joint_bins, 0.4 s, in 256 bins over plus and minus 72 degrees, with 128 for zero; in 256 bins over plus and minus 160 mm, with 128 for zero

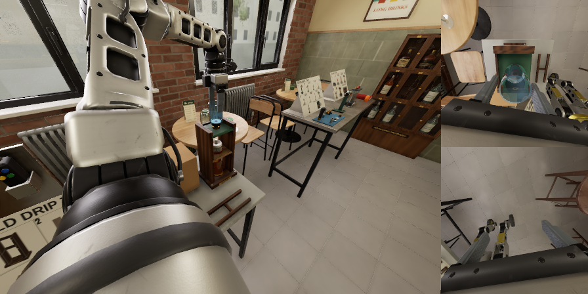R joints -14 119 19 127 115 -76 42, 324 -302 326, 0 0 -100, 0 -100 0, 110. L joints -9 130 -18 74 136 -79 152, 352 583 383, 0 0 -100, -8 -100 0, 67. Torso joints 479. Base. Head 60 35. Camera 84 76 589, 41 71 -58, 87 -50 0

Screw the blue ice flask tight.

128 128 128 128 128 128 128 255 127 129 127 128 130 129 141 154 128 128 128 128 128 128
